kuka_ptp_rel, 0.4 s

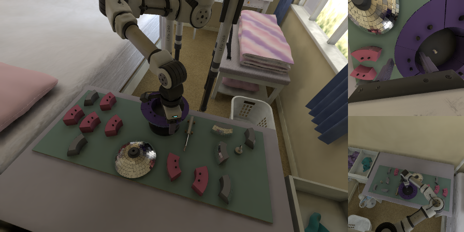R joints 53 101 -101 113 -83 75 118, 696 14 108, -1 1 -100, -87 -49 0, 68. Torso joints 635. Base. Camera 1069 97 604, -64 -12 -76, -26 96 7

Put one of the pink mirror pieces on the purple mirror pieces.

PTP_REL {A1 0.62, A2 2.04, A3 2.76, A4 0.26, A5 2.88, A6 1.77, A7 -0.44}
